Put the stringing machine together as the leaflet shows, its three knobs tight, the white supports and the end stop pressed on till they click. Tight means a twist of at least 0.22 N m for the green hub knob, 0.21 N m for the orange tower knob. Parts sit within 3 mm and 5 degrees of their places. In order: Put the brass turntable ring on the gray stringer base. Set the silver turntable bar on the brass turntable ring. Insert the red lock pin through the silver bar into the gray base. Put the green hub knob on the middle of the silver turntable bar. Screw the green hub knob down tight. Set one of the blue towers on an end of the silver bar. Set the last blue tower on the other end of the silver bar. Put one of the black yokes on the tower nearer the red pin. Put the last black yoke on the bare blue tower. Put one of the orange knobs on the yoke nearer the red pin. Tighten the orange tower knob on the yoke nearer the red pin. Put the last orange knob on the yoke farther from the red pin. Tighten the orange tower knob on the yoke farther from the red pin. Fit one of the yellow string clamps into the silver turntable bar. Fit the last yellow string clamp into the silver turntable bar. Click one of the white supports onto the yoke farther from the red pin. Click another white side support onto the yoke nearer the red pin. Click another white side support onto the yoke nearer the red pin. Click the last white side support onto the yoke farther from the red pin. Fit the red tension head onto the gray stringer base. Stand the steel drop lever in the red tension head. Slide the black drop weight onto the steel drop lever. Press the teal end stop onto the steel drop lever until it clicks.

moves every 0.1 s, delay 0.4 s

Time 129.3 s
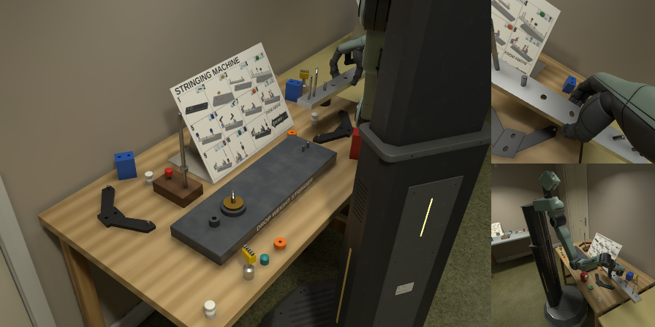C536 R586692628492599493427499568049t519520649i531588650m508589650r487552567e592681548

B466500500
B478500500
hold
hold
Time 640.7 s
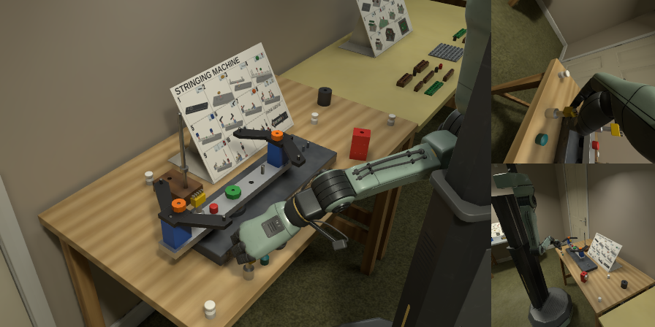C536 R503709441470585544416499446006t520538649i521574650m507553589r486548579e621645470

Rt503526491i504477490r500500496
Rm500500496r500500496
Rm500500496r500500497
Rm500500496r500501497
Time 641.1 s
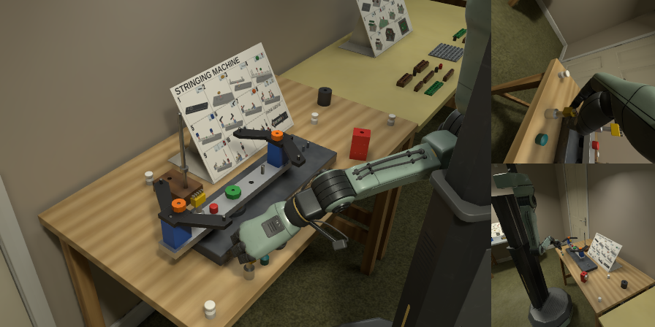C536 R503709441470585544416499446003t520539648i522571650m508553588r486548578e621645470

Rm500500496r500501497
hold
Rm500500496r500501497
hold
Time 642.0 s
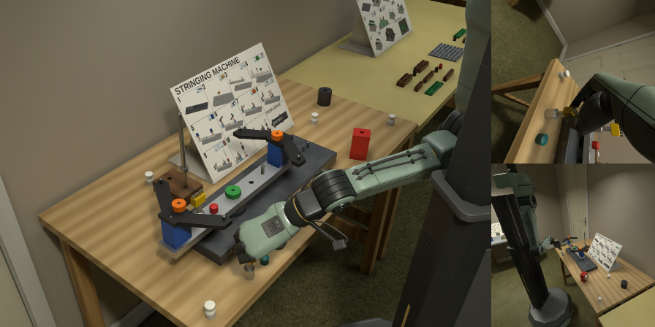C536 R503709441470585544416499446003t519540648i522570650m508553577r486550569e621645470

hold
R501497500
R501493500
R503486500501501500500
R505481500501502500500
R509478503500506500500
R512476506500510500500
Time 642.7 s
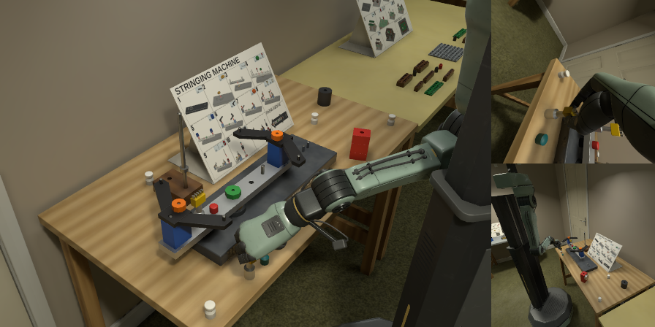C536 R503709441470585544416499446003t519540648i522570650m508554575r486552567e621645470

R513475509500512500500
R513477511501514500500
R512478513501515500500
R509480515501516500500
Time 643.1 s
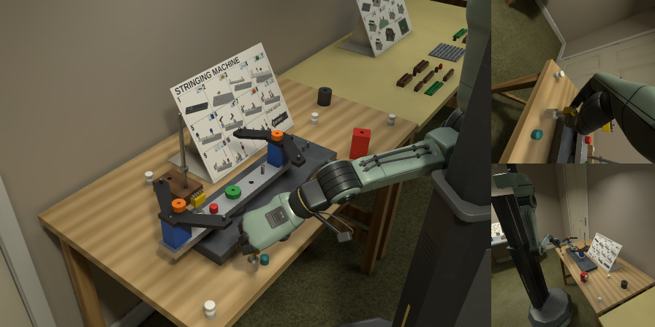C536 R506701442472584546414499449003t519540648i522570650m508554575r486552567e623645471

R505483520501516500500
R500487525501515500500t504524491
R496490529501515500500
R493491531501516500500
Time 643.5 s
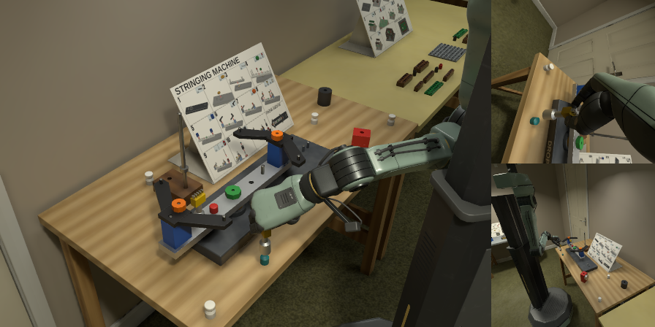C536 R512691447482584551406499467003t519540648i522570649m508554575r486552567e624645474

R493492532500516500500
R493493531500515500500
R494493532501515500500
R494493532501515500500
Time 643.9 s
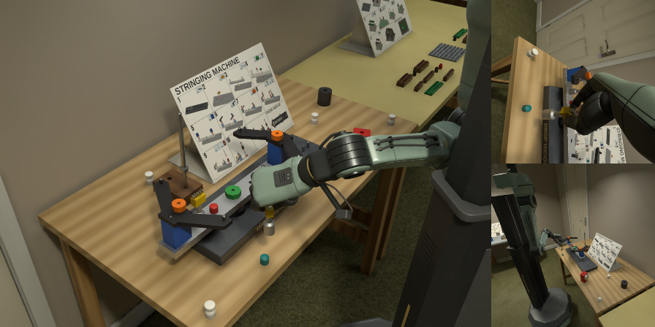C536 R513685457493584554401499490003t519540648i522570649m508554575r486552567e623645472

R494493532501515500500
R493493533501515500500
R494493534501515500500
R495493535501515500500t505524491
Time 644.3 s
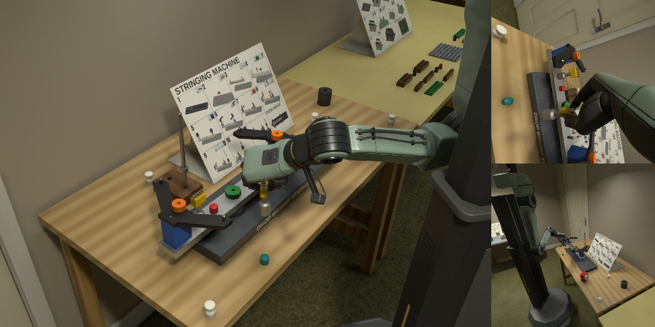C536 R510681473508584553401499516003t519540648i522570649m508554575r486552567e617646466

R499493538501514500500
R503494539500512500500
R504494539500511500500
R505494538501511500500
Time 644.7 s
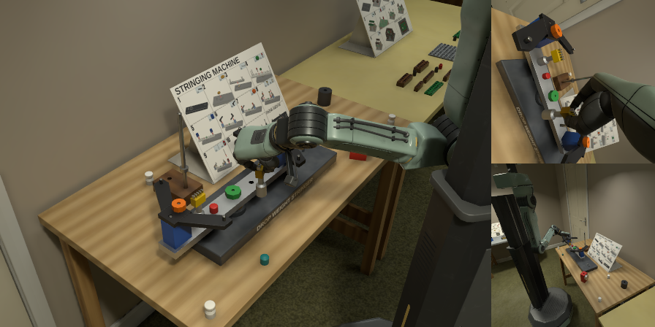C536 R508679485518584550406499535003t519540648i522570649m508554575r486552567e611647464

R504495533501509500500
R503496527501507500500
R502497519501504500500
R502498511501502500500i503479491
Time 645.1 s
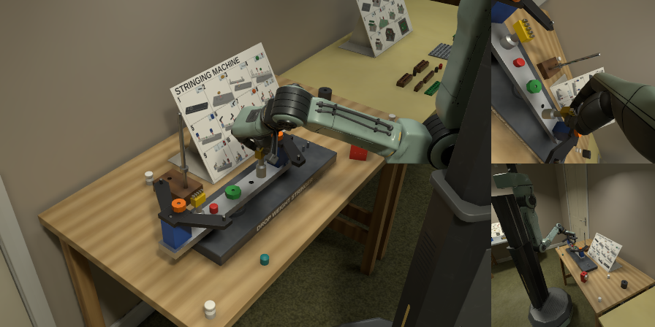C536 R510676504528585545416499554003t520540648i522570650m508554575r486552567e604647463

hold
R500500501
hold
hold
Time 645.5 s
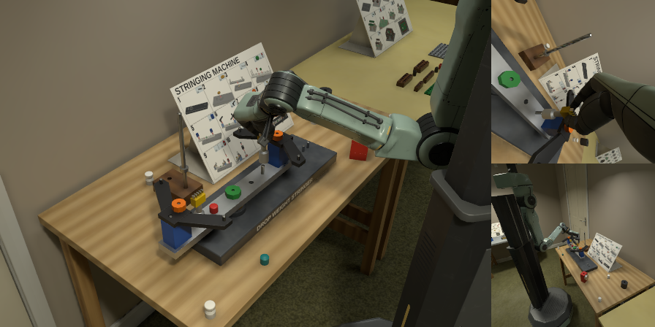C536 R511674514532585542421499561003t520540648i522570650m508554575r486552567e601647464

hold
R500501500
R500503499501500501500
R500504499
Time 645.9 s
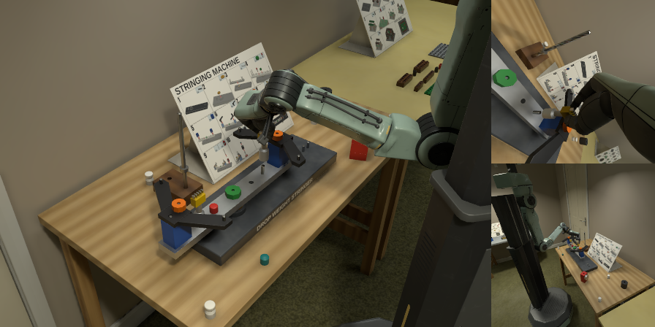C536 R511674515532584543422499562003t520540648i521571649m508554575r486552567e601647464

R500505499501500501500
R500506500502500501500
R500506500
R501506500501500501500
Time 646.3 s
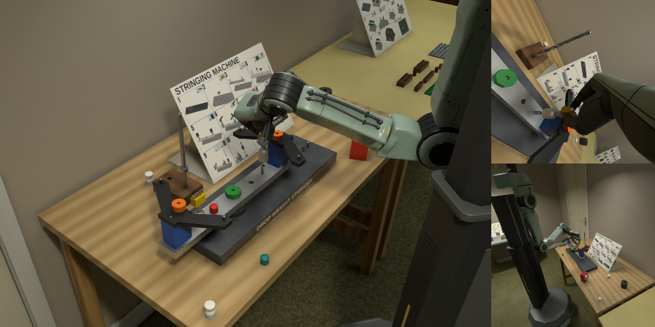C536 R511675515532584544422498562003t521540648i521571649m508554575r486552567e602647464

R501506500
R500504500
R500502500
hold
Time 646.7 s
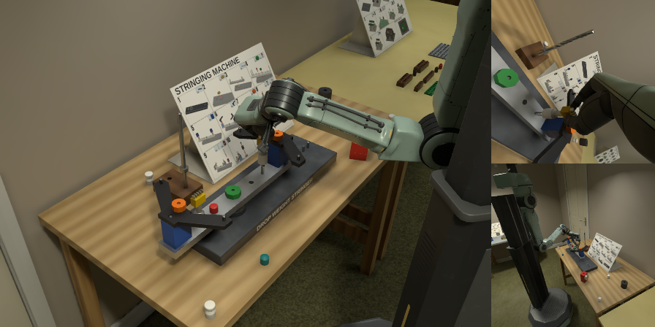C536 R511678515531584545422496562003t521540648i521571649m508554575r486552567e603647464

hold
R500500500
hold
hold
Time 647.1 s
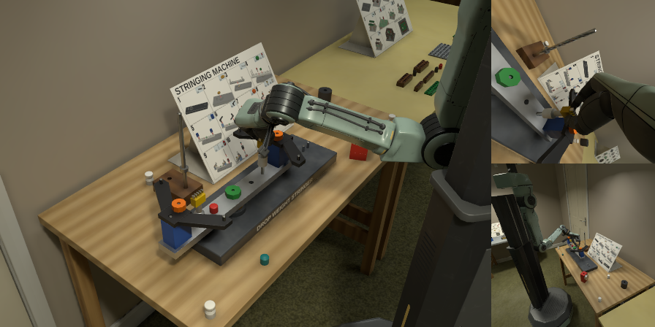C536 R511680515530584545422495562003t521540648i521571649m508554575r486552567e604647464

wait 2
R501500500500499500500
R501500500500498499500
hold
R499501500
R499503500
R500504500
R501504501t501520493i504479492
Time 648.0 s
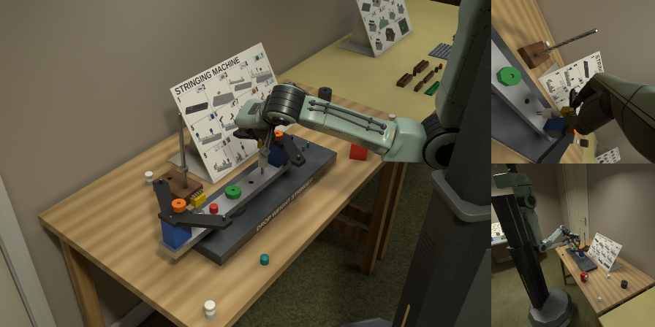C536 R511680515530583546421496561003t521540648i521571649m508554575r486552567e605647463

R501504501
R500504500
R500504499
R500504499
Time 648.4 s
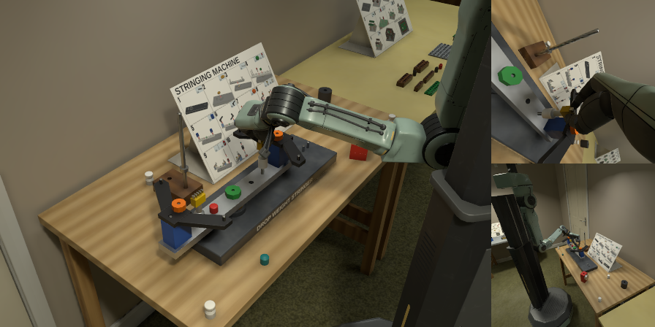C536 R511681515530583546420496561000t522544647i522568648m508554575r486552567e605647464

R500504500
R500503500
R500503500
R500503500
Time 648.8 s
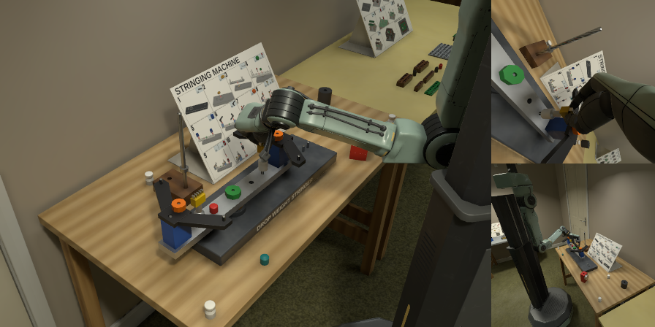C536 R511683515530583546421495561000t522543647i524568649m508554575r486552567e605647463

R500504501
R500504500
R500503500t502520492
R501503500
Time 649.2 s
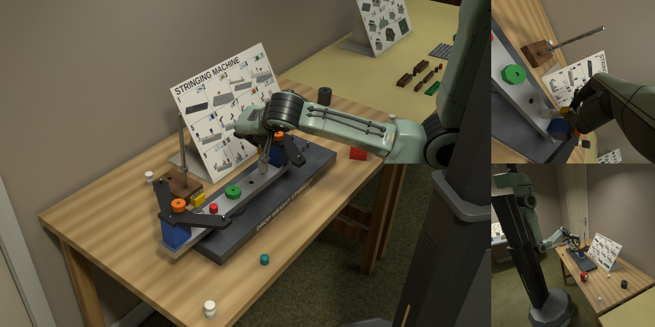C536 R511685515530583546421496560000t521543647i524568649m508554575r486552567e605647463

R501504500
R500504499
R500504499
R500500500
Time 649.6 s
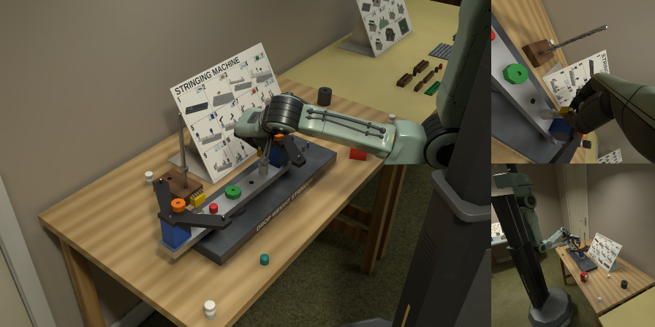C536 R511686515530583546420496560000t521544647i524568649m508554575r486552567e605647463

Rt504520493
hold
R501500500
hold
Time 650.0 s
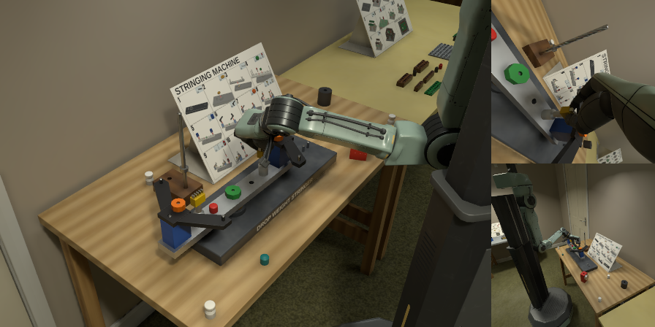C536 R511687515530583546421495561000t521544647i524568649m508554575r486552567e605647463

hold
R500500500499501500500
R500500500499502500500
R500501499500503500500
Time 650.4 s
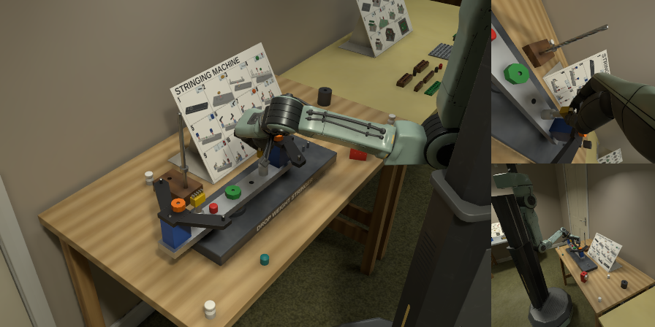C536 R511687515530583546420495560000t521544647i524568649m508554575r486552567e605647463

R501500499500503500500
R501500499500503500500
R500501500500503500500
R500501500
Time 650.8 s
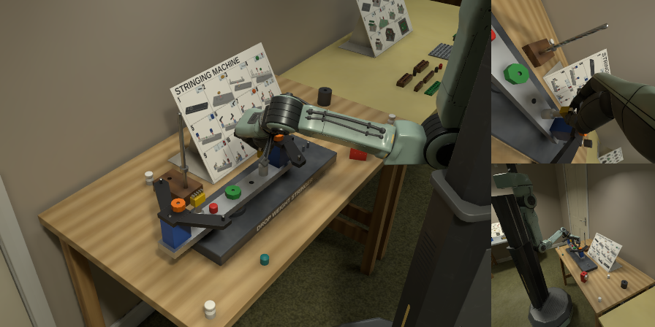C536 R511687515531584545421496562000t522543647i524568649m508554575r486552567e605647463

Rt504521492i502481492
hold
hold
Rt502511496i501490496
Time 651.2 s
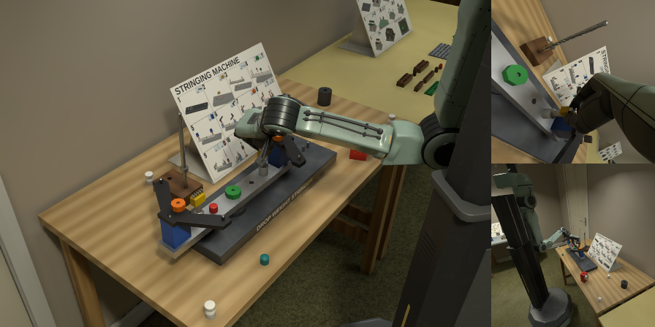C536 R512687514533584544424495565000t522543648i524568649m508554575r486552567e603647464

Rt499500500i500499500
Rt500499500i500501500
hold
Rt501500500i500501500
Rt500499500
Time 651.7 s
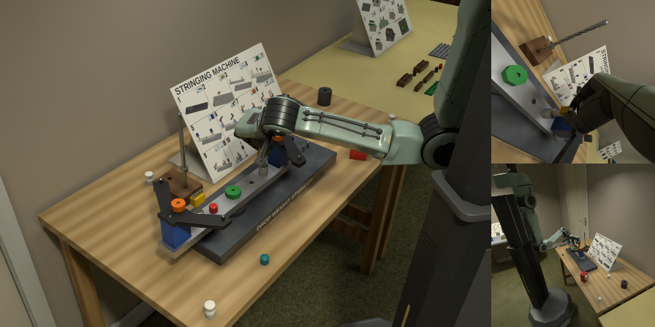C536 R512687514533584544425495565000t522543648i524568649m508554575r486552567e603647464

Rt500495500i499505500m500500501r500500501
Rt499489500i498511500m500499506r500498505
Rt498488500i497513500m500499507r500499506
Rt499492501m500500507r500499506
Rt499496501m500500507r500499506
Rm500500503r500498505
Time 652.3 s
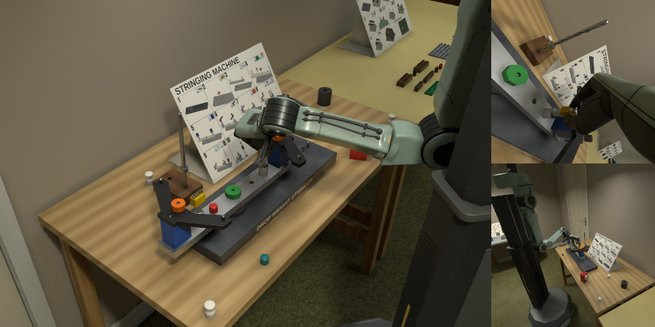C536 R512687514533584543425496565004t521540648i523571649m508554576r486552567e603647464

Rm500500503r500498504
Rm500500502
hold
Rm500500502
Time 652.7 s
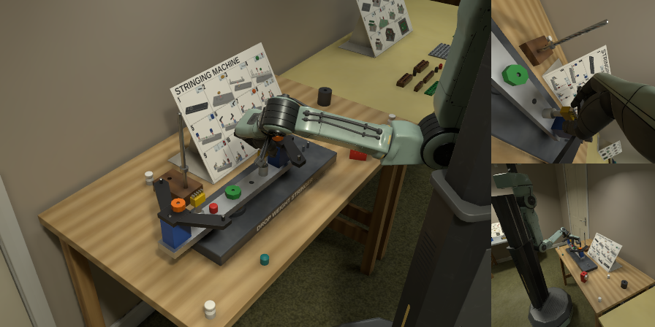C536 R512687514533584543425496565022t520528649i520584650m508553585r486550575e603647464

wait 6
R499496499
R499491498
R498484499500501500500
R499479502499502500500
R504475510498505502500
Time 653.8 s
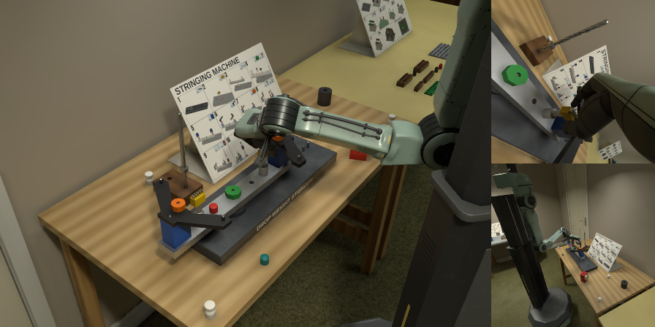C536 R512687514533584543425496565022t520527649i520585650m508553589r486548579e603647464

R510475520497508505500
R516478529496510506500
R520484536496511507500
R522493539496511507500
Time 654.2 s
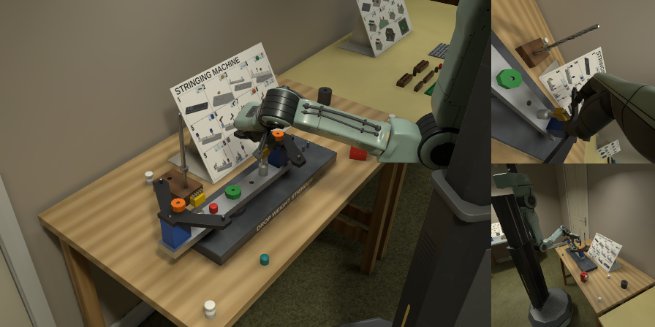C536 R511680514533584543425496566022t520527649i520585650m508553589r486548579e602647464

R522502540496510506500
R521511541497509505500
R520517542497508505500
R520520542497507506500
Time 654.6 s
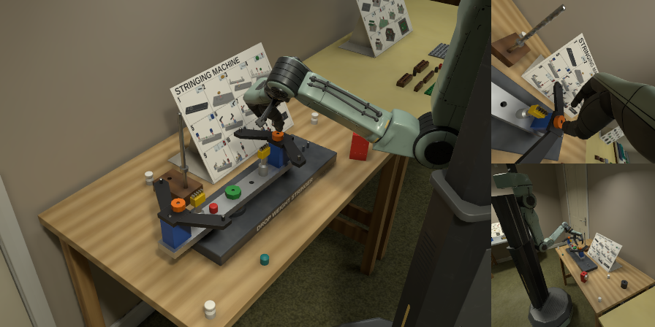C536 R517671526531589533436494577022t520527649i520585650m508553589r486548579e601647465

R521521542498507506500
R521521542498507505500
R521521542498507505500
R521521541498507505500
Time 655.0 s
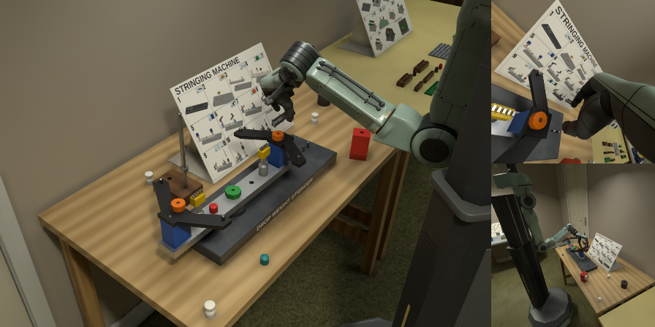C536 R526675543527594522448494585022t520527649i520585650m508553589r486548579e602647466

R520520541498507505500
R519520541498507506500
R519520541498507506500
R520521541498507505500
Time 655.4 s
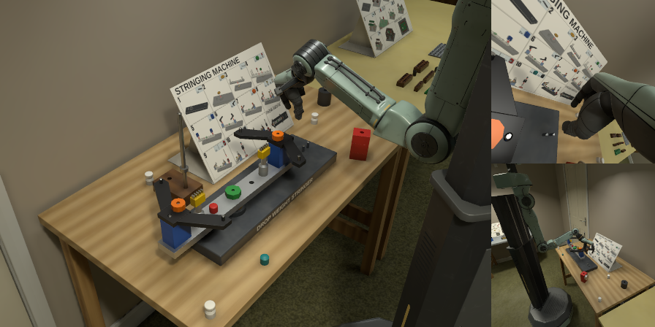C536 R536686564520597514459495591022t520527649i520585650m508553589r486548579e600646470

R521521541498507505500
R521521541498507505500
R520520541498507505500
R520520541498506505500
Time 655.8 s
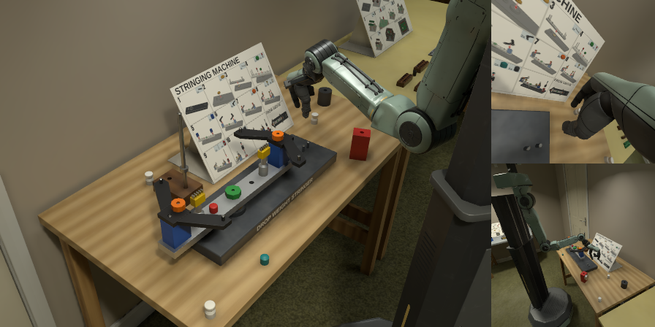C536 R544693580514599508469497595022t520527649i520585650m508553589r486548579e597645477

R519520539499505505500
R516518533500504504500
R512515526500503503500
R508510517500502502500
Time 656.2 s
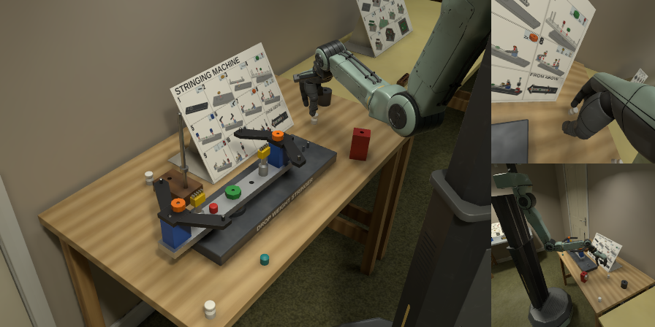C536 R552702598507600502479499598022t520527649i520585650m508553589r486548579e595643489

R505505509501502501500
R502502503
R500501500
hold
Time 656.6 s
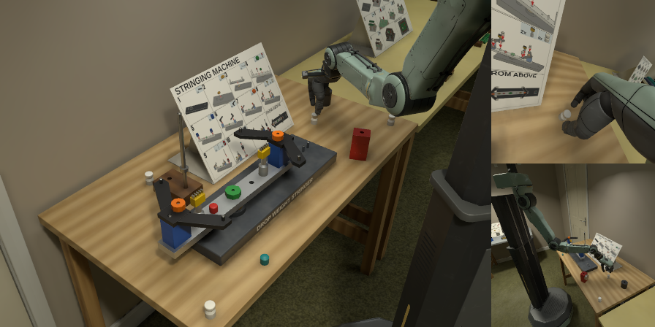C536 R559710612500600499485501599022t520527649i520585650m508553589r486548579e594638503

hold
hold
hold
R499501500
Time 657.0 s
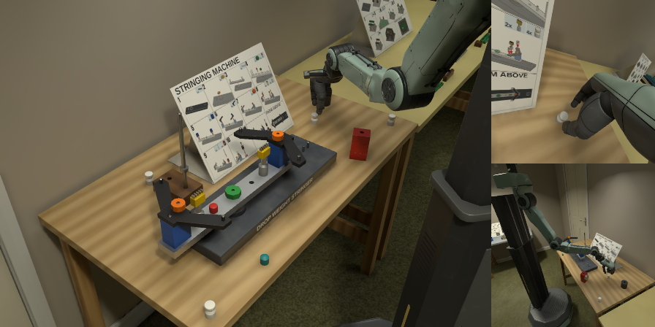C536 R561711615499600500487500599022t520527649i520585650m508553589r486548579e594637505

hold
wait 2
R500501500
R500502500
R499504500500499500500
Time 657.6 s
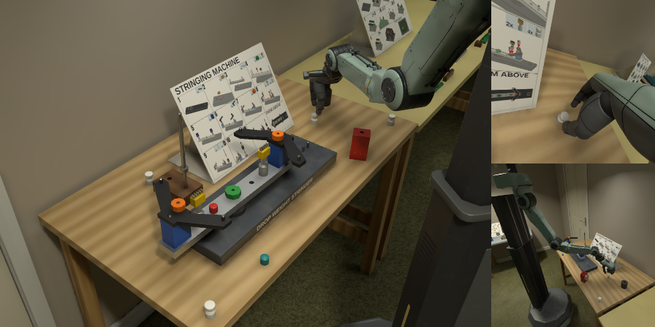C536 R560711615500600500487500599022t520527649i520585650m508553589r486548579e594637505

R499507499
R499510499
R499511500
R499512500
R500512501
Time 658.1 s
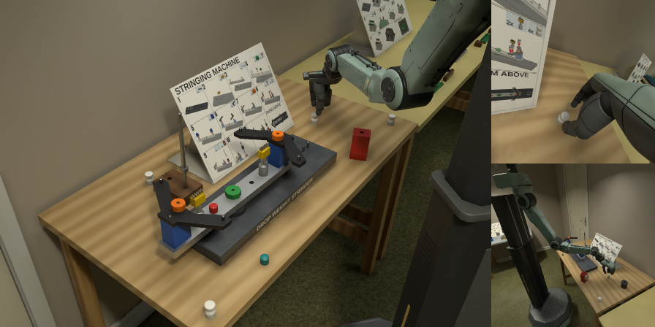C536 R560712615500600500487500599022t520527649i520585650m508553589r486548579e594637505

R500510501
R500508500
R500506499
R500503499
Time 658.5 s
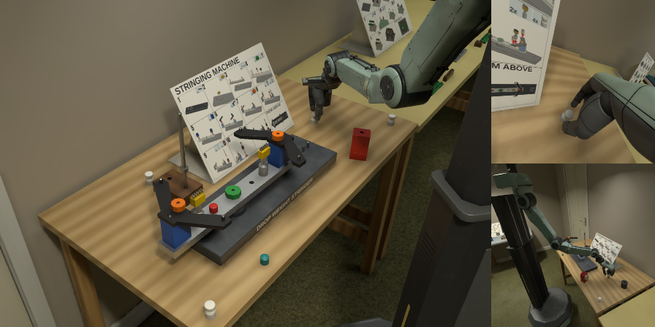C536 R560717615500600500486500599022t520527649i520585650m508553589r486548579e593636507

hold
R500501500
hold
hold
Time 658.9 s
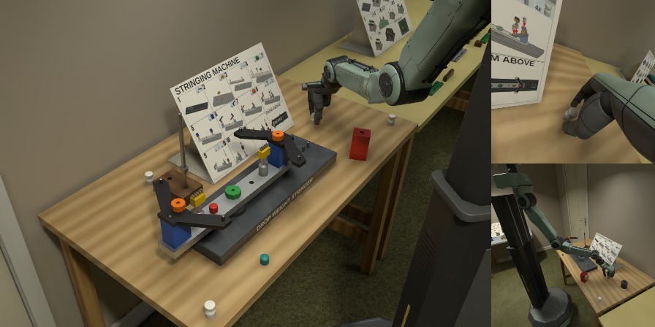C536 R560721615499600500486500599022t520527649i520585650m508553589r486548579e593635508

hold
hold
Rt500505500i500499501
Rt500506500i500497501
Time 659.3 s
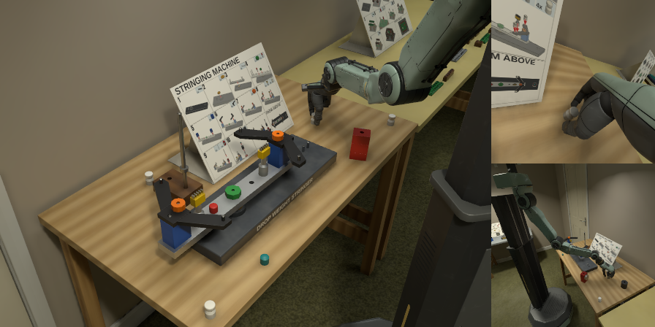C536 R560722615500600500486500599022t520527649i520585650m508553589r486548579e593635508

R501500500t500506500i500496500
Rt500505500i500493500
Rt499505500i500494500
Rt500505500i501494500
Rt500505500i501494500
Rt500505500i501494500
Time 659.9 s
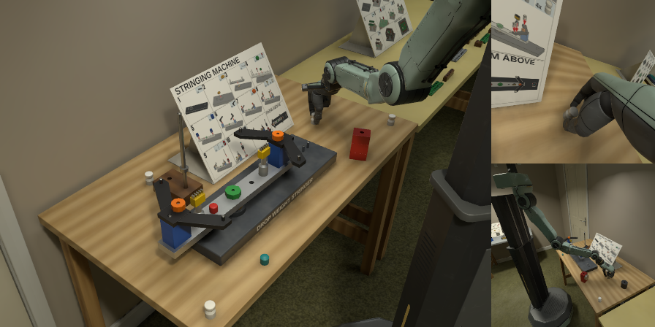C536 R560722615500600500486500599014t520534649i520581650m508553589r486548579e593635508

Rt500505498i500494498
R500501500t501514495i502486495m500500497r500501497
Rt503523491i504477491m500499496r500500496
Rt503525491i504476491m500500496
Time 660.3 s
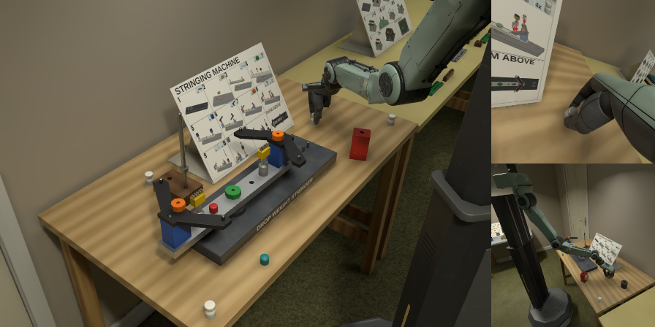C536 R560721615500600500486500599006t519538649i521575651m508553589r486548579e593635508

Rm500500496r500500497
R500500501m500500496r500500497
Ri504476491m500500496r500501497
Rm500500496r500501497
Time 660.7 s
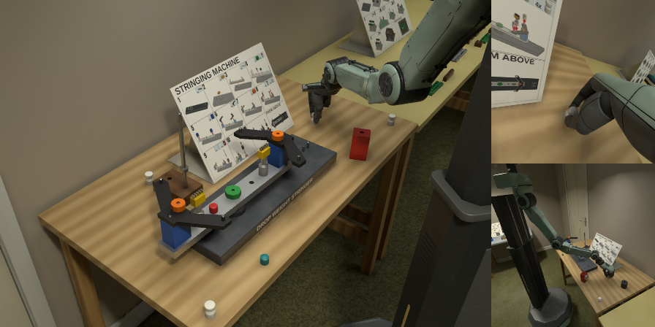C536 R560722615500600500486500599003t519541648i521573650m508552586r486548576e593635508

hold
Rm500500497r500501497
hold
Rm500501497r500501498
